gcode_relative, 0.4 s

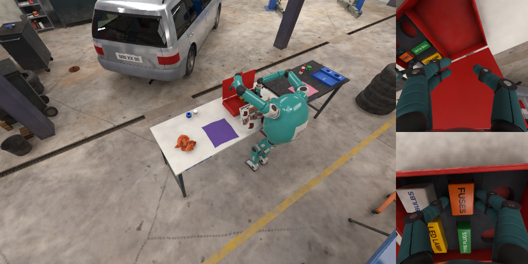R 481 -141 42, 0 -2 -100, -100 8 0, 50, tips 0 -34 145, 12 33 146, -12 33 146. L 541 196 249, 22 -16 -96, 58 81 -1, 41, tips 0 30 146, 12 -28 146, -12 -28 146. Base. Camera -556 1358 1495, 52 -32 -79, -54 -84 -1

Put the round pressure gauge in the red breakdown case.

T1 G91 G1 X0.0 Y0.3 Z11.7 A0.0 B0.0 C0.0 S52.2
T2 G91 G1 X0.0 Y0.0 Z0.0 A0.0 B0.0 C0.0 S40.3
